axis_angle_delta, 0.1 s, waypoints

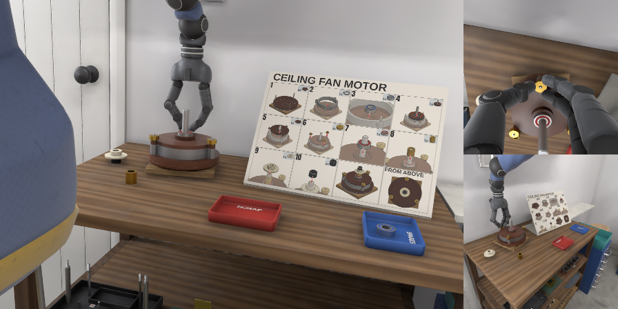R 936 15 103, 0 0 -100, 15 -99 0, 11, tips 0 -21 176, 15 11 178, -15 13 177. Base. Camera -189 -428 350, 93 26 -26, 29 -96 7

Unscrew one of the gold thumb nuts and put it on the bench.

position: 0.0 0.0 -0.1; rotation: 0.00 0.00 1.00 23.0; gripper: 1.0; thumb: 0.0 -0.1 0.0; index: 0.0 0.1 0.0; middle: 0.0 0.1 0.0
base: 0.0 0.1 0.0
